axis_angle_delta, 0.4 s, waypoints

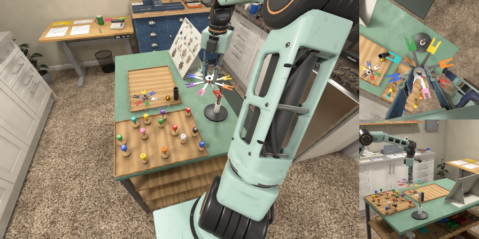R 526 -163 299, 0 0 -100, -70 -72 0, 33. Base. Head -15 50. Camera -5 115 703, 62 -17 -77, -26 -97 0

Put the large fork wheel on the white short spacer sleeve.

position: 1.3 -3.8 0.0; rotation: 0.00 -0.01 -1.00 24.9; gripper: 2.7
base: 0.0 0.0 0.0
head: 0.1 0.0
